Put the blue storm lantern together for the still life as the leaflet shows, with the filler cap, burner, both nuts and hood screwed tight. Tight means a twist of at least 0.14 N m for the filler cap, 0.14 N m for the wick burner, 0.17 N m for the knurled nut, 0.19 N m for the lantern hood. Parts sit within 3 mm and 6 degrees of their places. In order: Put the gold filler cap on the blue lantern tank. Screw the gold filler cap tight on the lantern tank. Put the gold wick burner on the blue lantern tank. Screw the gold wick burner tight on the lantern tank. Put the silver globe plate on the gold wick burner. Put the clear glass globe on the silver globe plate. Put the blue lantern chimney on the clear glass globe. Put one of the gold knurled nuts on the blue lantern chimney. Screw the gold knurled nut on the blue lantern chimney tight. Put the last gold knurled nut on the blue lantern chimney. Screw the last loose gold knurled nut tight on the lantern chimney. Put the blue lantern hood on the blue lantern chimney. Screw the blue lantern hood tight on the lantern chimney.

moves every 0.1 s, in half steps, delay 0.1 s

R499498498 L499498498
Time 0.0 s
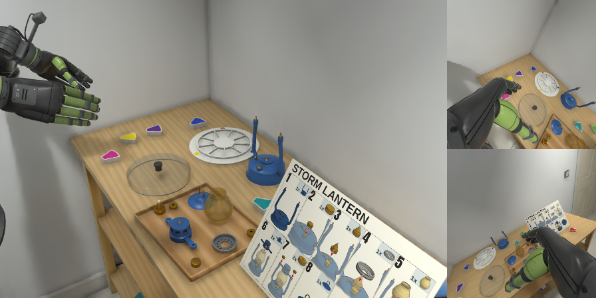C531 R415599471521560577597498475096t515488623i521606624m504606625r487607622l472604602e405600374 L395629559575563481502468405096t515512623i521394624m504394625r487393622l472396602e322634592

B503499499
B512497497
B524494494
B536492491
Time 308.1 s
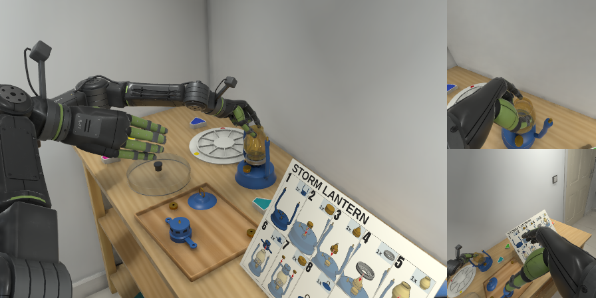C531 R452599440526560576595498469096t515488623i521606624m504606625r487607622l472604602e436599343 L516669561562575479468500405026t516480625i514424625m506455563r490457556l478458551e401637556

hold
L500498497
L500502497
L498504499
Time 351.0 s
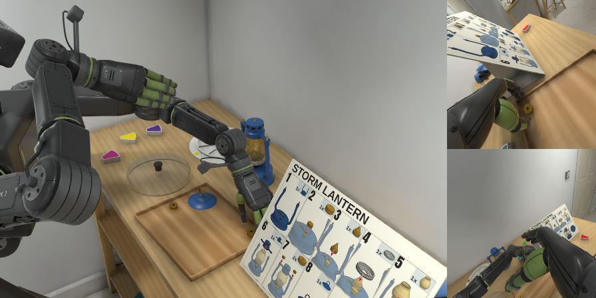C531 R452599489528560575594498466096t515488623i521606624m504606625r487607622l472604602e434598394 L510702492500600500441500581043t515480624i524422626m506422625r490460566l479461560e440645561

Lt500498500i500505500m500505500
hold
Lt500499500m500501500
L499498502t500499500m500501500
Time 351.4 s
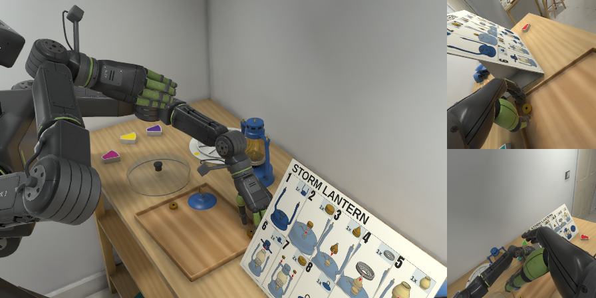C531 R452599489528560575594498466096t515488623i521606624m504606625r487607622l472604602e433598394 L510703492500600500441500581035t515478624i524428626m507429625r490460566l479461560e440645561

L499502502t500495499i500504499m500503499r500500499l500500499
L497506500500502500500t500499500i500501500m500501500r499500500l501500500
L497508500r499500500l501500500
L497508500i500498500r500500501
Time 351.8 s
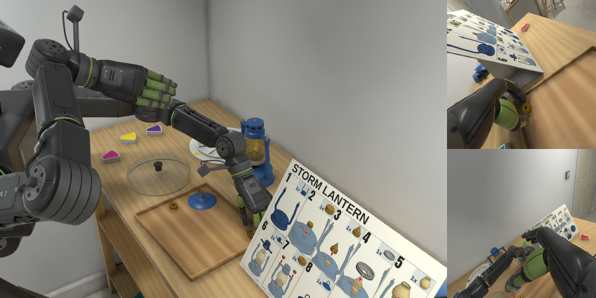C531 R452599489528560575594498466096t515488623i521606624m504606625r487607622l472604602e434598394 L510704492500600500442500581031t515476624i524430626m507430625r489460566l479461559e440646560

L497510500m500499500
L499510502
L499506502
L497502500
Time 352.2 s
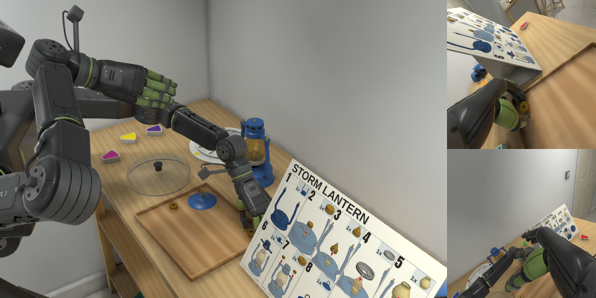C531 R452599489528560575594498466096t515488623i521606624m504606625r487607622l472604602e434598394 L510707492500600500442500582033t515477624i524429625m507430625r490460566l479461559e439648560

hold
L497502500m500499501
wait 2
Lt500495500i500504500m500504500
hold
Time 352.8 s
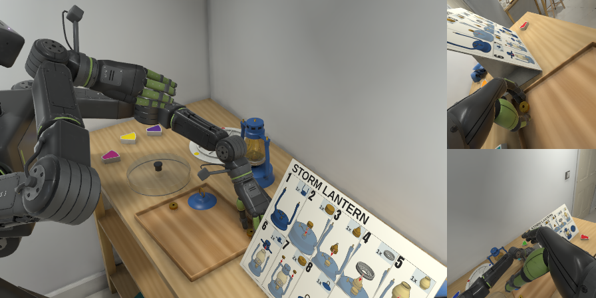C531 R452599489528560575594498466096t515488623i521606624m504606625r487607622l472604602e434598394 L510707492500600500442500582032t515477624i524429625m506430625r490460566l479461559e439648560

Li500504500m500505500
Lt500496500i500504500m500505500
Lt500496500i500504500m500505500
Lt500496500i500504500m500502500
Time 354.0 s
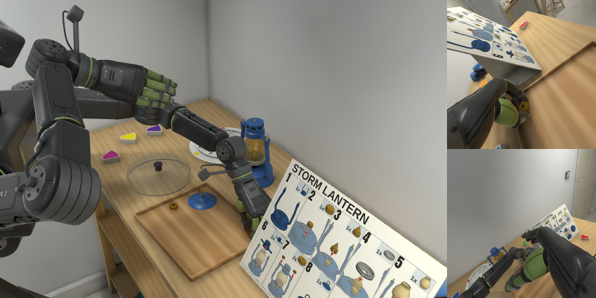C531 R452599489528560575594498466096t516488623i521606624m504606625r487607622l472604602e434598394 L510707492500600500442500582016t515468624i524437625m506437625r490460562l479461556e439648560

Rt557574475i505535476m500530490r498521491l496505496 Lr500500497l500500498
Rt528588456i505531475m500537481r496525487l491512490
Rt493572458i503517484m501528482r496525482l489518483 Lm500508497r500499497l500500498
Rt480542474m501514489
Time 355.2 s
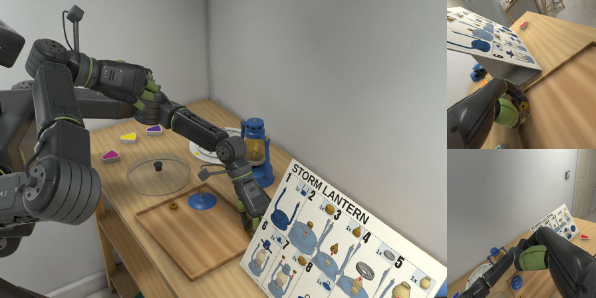C531 R452599489528560575594498466000t531555585i517553626m506544582r490540576l477540573e433598394 L510707492500600500442500582016t515469624i524438625m506438625r490458556l478458551e439648560

Rt495495498i500497499m500500494r500500494l500500493
Rt498498499r500501496l500500497 L499494502
Rt498498498i500496499 L499480502
L499468502
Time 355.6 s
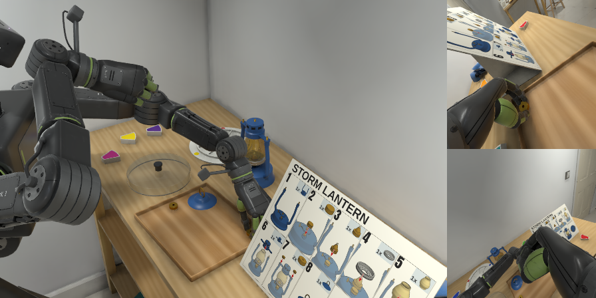C531 R452599489528560575594498466000t523545582i517550625m506544575r490540567l478539560e433598394 L510707492500600500442500582016t515469624i524438625m506438625r490458556l478458551e439648560

L496464502
L496462502500498500500
L499450507500494500500
L502442514500488500500t500486496r500499500
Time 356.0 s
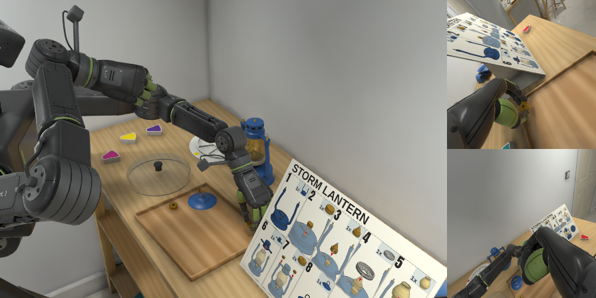C531 R452599489528560575594498466000t521544581i517548625m506544574r490540566l478538560e434598394 L510699493500600500441500581016t515469624i524438625m506438625r490458556l478458551e440644561

L506446525500478500500e497462520
L507458533500470500500e493464525
L509462540500466500500e493464525
L510464543500464500500e493468525
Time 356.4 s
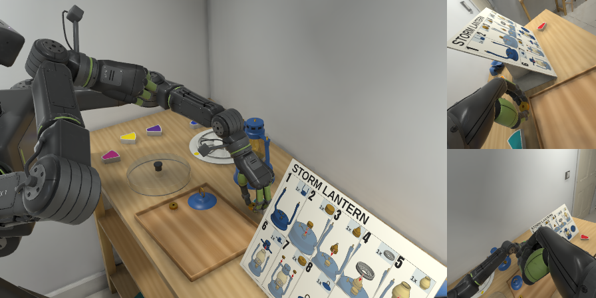C531 R452599489528560575594498466000t521544581i517548625m506544574r490540566l478538560e434598394 L511688499500600500427500569016t515469624i524438625m506438625r490457556l478458551e439637566

L508464545500462500500
L511462544500462500500t501484496
L513466543500464500500t501485496i498507498
L513464543500464500500
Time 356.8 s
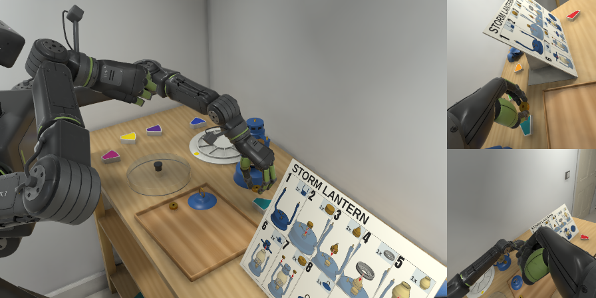C531 R452599489528560575594498466000t521544581i517548625m506544574r490540566l478538560e433598394 L514681508500600500411500546016t515469624i524438625m506438625r490457556l478458551e437630571

L510462543500464500500
L507464543500464500500
L507464543503462500500
L507466543502462501500
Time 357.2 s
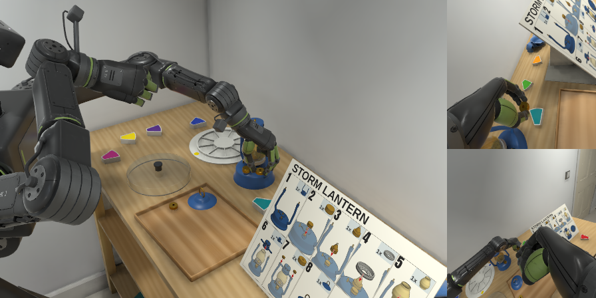C531 R452599489528560575594498466000t521544581i517548625m506544574r490540566l478538560e433598394 L517674518500600499402500520016t515469624i524438625m506438625r490457556l478458551e435625574

L510464543500464500500t501483494i499509497m500509496
L510464543500464500500t500485495i499508497e498474496
L510464543500464500500e498470493
L509466540501464498500i498507498m500508497e500476490
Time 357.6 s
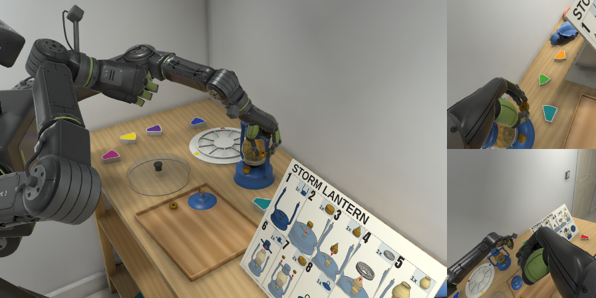C531 R452599489528560575594498466000t521544581i517548625m506544574r490540566l478538560e434598394 L519666527500600499400500491016t515469624i524438625m506438625r490457556l478458551e434620574

L508466542503464500500e503484487
L508466539502466501500t501484495e504488485
L506468538500468500500t501485495e503486487
L504468534500470500500
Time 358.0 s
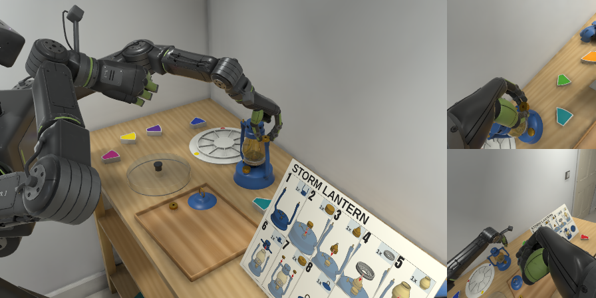C531 R452599489528560575594498466000t521544581i517548625m506544574r490540566l478538560e434598394 L522659536500600500406500465016t514469624i524438625m506438625r490457556l478458551e435616572

L504470531500472500500
L504474528500474500500
L503478525500478500500
L504480521501482498500
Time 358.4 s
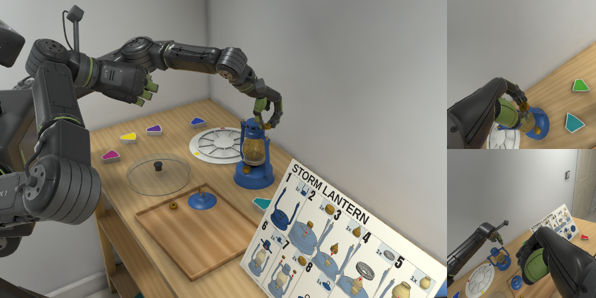C531 R452599489528560575594498466000t521544581i517548625m506544574r490540566l478538560e434598394 L523654543500600499415500447016t515469624i524438625m506438625r490457556l478458551e435613569

L502486517503484500500
L500496513502486501500
L498510509500492500500
L498518503
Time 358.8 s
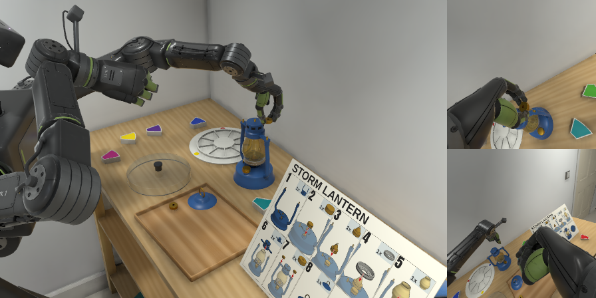C531 R452599489528560575594498466000t521544581i517548625m506544574r490540566l478538560e434598394 L524652546500600500422500438016t515469624i524438625m506438625r490457556l478458551e436612567

L499512502
hold
hold
hold
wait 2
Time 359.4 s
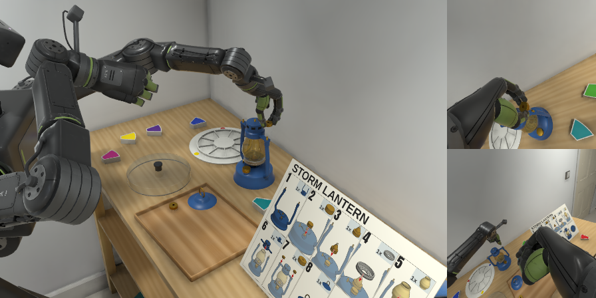C531 R452599489528560575594498466000t521544581i517548625m506544574r490540566l478538560e434598394 L524655547500600500422500437016t515469624i524438625m506438625r490457556l478458551e436613567

L497498498
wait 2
R507498511496496495500
R518498522493490489500
R528498532489486484500
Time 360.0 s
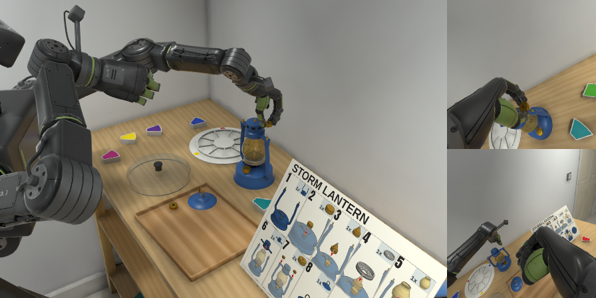C531 R454599491528560575595495468000t521544581i517548625m506544574r490540566l478538560e434598394 L524655546500600500422500437016t515469624i524438625m506438625r490457556l478458551e436613567

R536496538488484480500
R541494545484482478500
R543492549484480475500
R543496549484478475500
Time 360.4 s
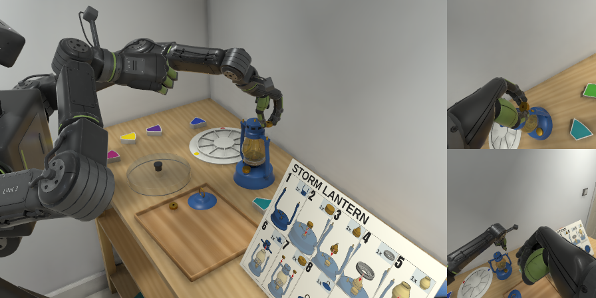C531 R463599500528564571596478482000t521544581i517548625m506544574r490540566l478538560e437600399 L524655546500600500422500437016t515469624i524438625m506438625r490457556l478458551e436613567

R543502549484478475500
R542508550484478472500
R542520550484478472500
R540534549484478475500
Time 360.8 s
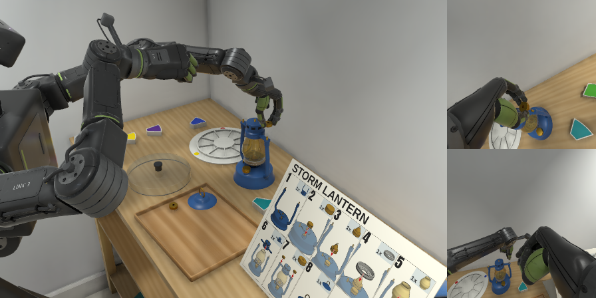C531 R473601511529568567591459502000t521544581i517548625m506544574r490540566l478538560e441603405 L524655547500600500422500437016t515469624i524438625m506438625r490457556l478458551e436613567

R544550547486478476500
R543570546487480477500 Lt502485496
R538586542489484479500
R532592537488484480500
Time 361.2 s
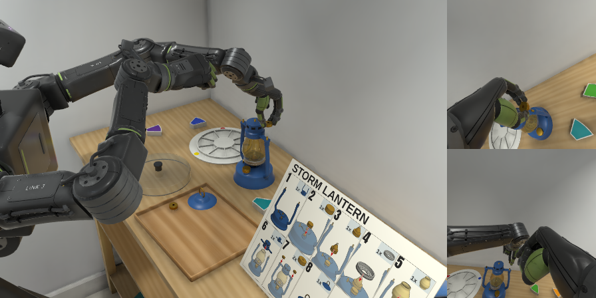C531 R483614521531571564581446522000t521544581i517548625m506544574r490540566l478538560e445610409 L524655547500600500422500437016t515469624i524438625m506438625r490457556l478458551e436613567

R528592529489486484500
R528596529489486484500 L496496499
R531598529491486483500
R529598528491486483500
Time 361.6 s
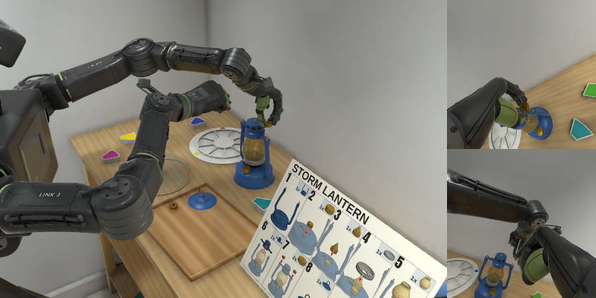C531 R490635528533572561570438535000t521544581i517548625m506544574r490540566l478538560e449623414 L524655547500600500422500437016t515469624i524438625m506438625r490457556l478458551e436613568

R525596527489486484500
R525594527489486484500e502578527
R526590528491488485500e494610534
R528586526491488485500e486616537
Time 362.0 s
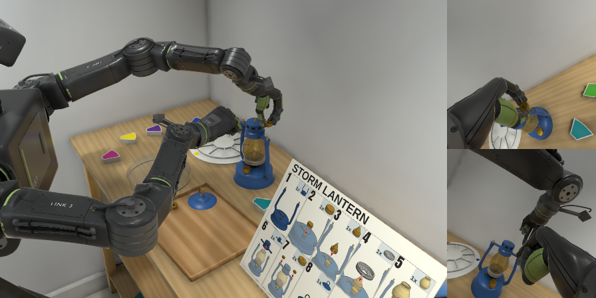C531 R496657534535573558558434548000t521544581i517548625m506544574r490540566l478538560e450637419 L524655547500600500422500437016t515469624i524438625m506438625r490457556l478458551e436613568

R524580524491488485500e482594537
R521568522493490487500e483566535
R518562519494492488500e487544533
R517554518496492489500e491530531
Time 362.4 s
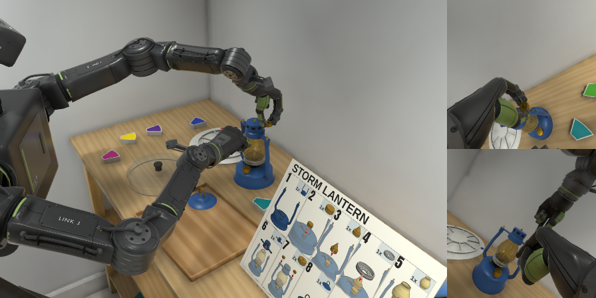C531 R502674540537574556547433557000t521544581i517548625m506544574r490540566l478538560e447658426 L524655547500600500422500437016t515469624i524438625m506438625r490457556l478458551e436613568

R517546518496494492500e491524534
R514538518e490522535
R511530516e490520533
R507526513e491518528
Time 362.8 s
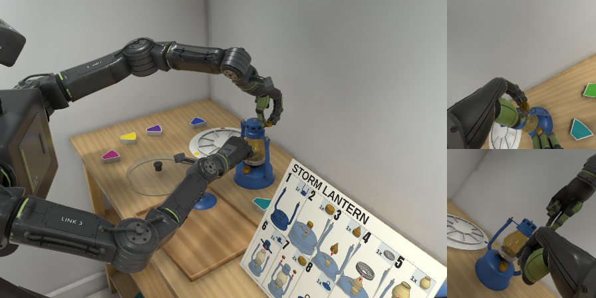C531 R506684544539573556542432560000t521544581i517548625m506544574r490540566l478538560e445663433 L524655547500600500422500437016t515469624i524438625m506438625r490457556l478458551e436613568

R504518511e492514524
R501510506e495508514
Re498502506
hold
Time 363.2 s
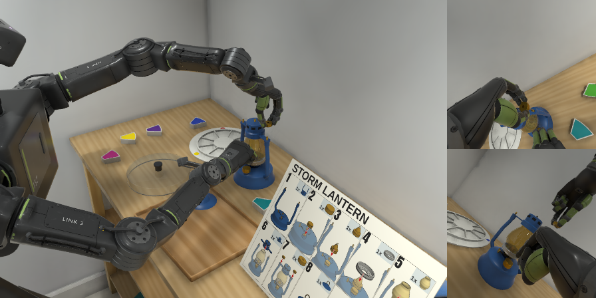C531 R507688547539573556542432560000t521544581i517548625m506544574r490540566l478538560e443666438 L524655547500600500422500437016t515469624i524438625m506438625r490457556l478458551e436613568

Lt500485495
hold
hold
R497496498
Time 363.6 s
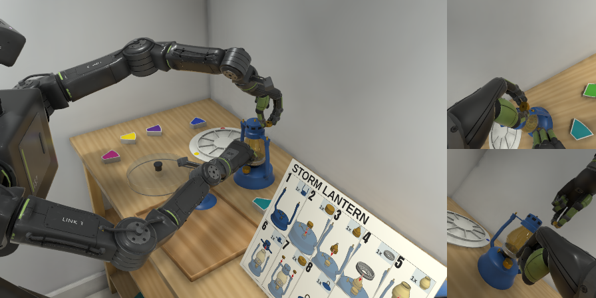C531 R507688547539573556542432560000t521544581i517548625m506544574r490540566l478538560e443667438 L524655547500600500422500437016t515469624i524438625m506438625r490457556l478458551e436613568

R495494496
hold
hold
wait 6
R506512502
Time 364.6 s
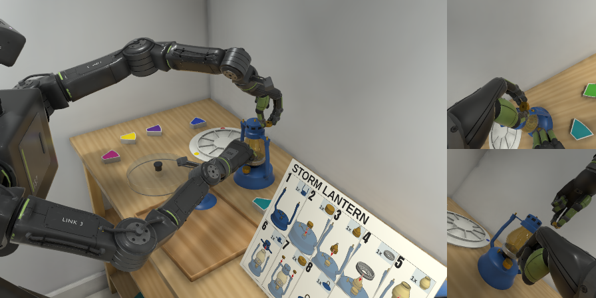C531 R507688546539573556542432560000t521544581i517548625m506544574r490540566l478538560e443667437 L524655547500600500422500437016t515469624i524438625m506438625r490457556l478458551e436613568

R514524508e495506526
R511528509e492508527
R504522505e494506518
R499510502e497504510
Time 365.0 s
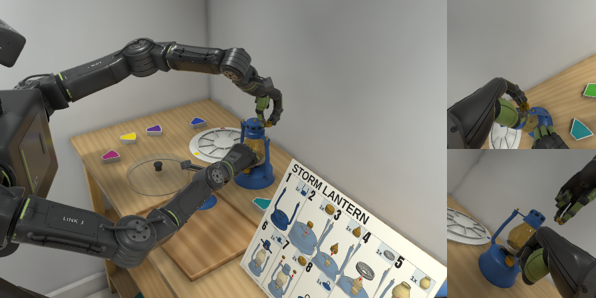C531 R509693548539573556542432560000t521544581i517548625m506544574r490540566l478538560e442668442 L524655547500600500422500437016t515469624i524438625m506438625r490457556l478458551e436613568

Re499502504
hold
hold
R497498498
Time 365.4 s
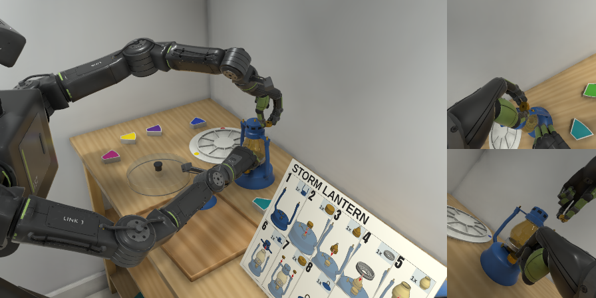C531 R509694548539573556542432560000t521544581i517548625m506544574r490540566l478538560e442669442 L524655547500600500422500437016t515469624i524438625m506438625r490457556l478458551e436613568

R497504498
R497508498
R498510499
R498512499
